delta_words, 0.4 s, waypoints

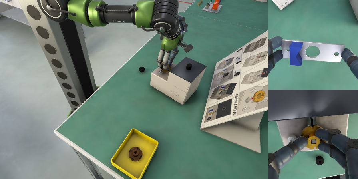R 137 418 521, 0 100 0, -67 0 -74, 14, tips 0 -18 144, 12 12 146, -12 14 146. L 196 390 716, 47 80 -37, -85 28 -45, 90, tips 0 53 146, 12 -54 147, -12 -54 147. Base. Camera 522, 0 74 67, 100 0 0

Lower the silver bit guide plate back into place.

R right 0 tipaway 0 open 8t500497500i500506500m500505500 L right 0 tipleft 1 close 15t500469497i500525499m500527499 B500500500
